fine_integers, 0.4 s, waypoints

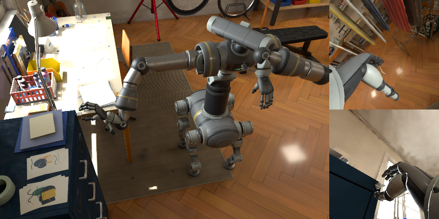R 344 -845 193, -2 -100 0, -17 0 98, 43, tips 13 12 105, 17 67 105, 3 68 105, -11 68 102, -23 70 92. L 515 -36 275, -11 0 -99, -99 0 11, 81, tips 13 10 103, 18 -89 104, 3 -89 105, -11 -90 102, -24 -88 86. Camera 1322 -651 1081, -71 15 -69, 22 98 -1
34400,-84499,19304,15689,-1541,1199,4327,1277,1150,10452,1730,6711,10543,311,6763,10524,-1050,6754,10246,-2342,6968,9216,51533,-3635,27457,21613,-21635,-1211,8060,1261,1030,10331,1774,-8899,10427,334,-8948,10526,-1055,-9014,10209,-2358,-8787,8574

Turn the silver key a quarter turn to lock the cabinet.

34515,-81505,19283,15687,-1539,1196,7689,1253,-720,10460,1733,8595,10552,309,8603,10530,-1053,8571,10257,-2359,8557,8719,51526,-3646,27462,21613,-21634,-1211,8060,1261,1030,10331,1774,-8899,10427,334,-8948,10526,-1055,-9014,10208,-2358,-8787,8575
